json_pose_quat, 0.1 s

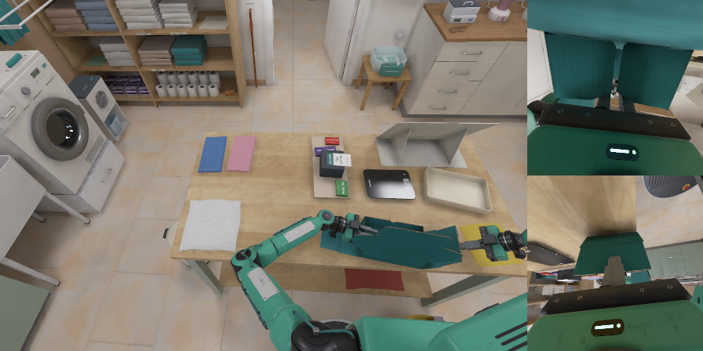R 452 -330 1009, 11 68 -73, -99 10 -5, 0. L 509 -44 953, -20 -97 -14, 98 -21 7, 14. Base. Camera 52 326 1988, 58 8 -81, 7 -100 -5
{"right": {"position": [0.452, -0.330, 1.009], "rotation": [0.290, -0.629, 0.684, 0.229], "gripper": 0.000}, "left": {"position": [0.509, -0.044, 0.953], "rotation": [0.432, 0.599, 0.458, -0.494], "gripper": 0.014}, "base": [0.000, 0.000, 0.000]}

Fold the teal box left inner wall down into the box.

{"right": {"position": [0.472, -0.319, 1.017], "rotation": [0.266, -0.676, 0.662, 0.188]}, "left": {"position": [0.509, -0.044, 0.946], "rotation": [0.432, 0.595, 0.460, -0.498], "gripper": 0.017}}
